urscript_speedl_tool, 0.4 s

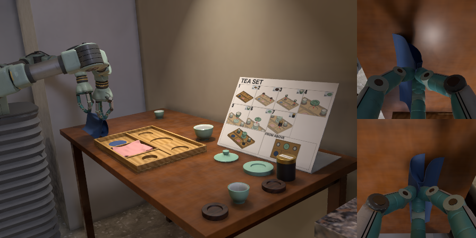R -390 340 1522, -12 98 17, -99 -11 -8, 0, tips 0 -8 148, 6 6 148, -5 6 149. L -515 340 1705, 11 98 -17, 44 11 89, 0, tips 0 6 147, 7 -6 148, -7 0 148. Base. Camera 442, -2 24 97, 100 7 0

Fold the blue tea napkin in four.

speedl(in_tool([-0.019, -0.051, 0.043, 0.00, 0.00, 0.00]), a=5) # right
rq_move(255) # right
set_thumb([0.000, 0.000, 0.000]) # right
set_index([0.000, 0.000, 0.000]) # right
set_middle([0.000, 0.000, 0.000]) # right
speedl(in_tool([-0.018, 0.049, 0.041, 0.00, 0.00, 0.00]), a=5) # left
rq_move(255) # left
set_thumb([0.000, 0.000, 0.000]) # left
set_index([0.000, 0.000, 0.000]) # left
set_middle([0.000, 0.000, 0.000]) # left
set_base([0.000, 0.000, 0.000])
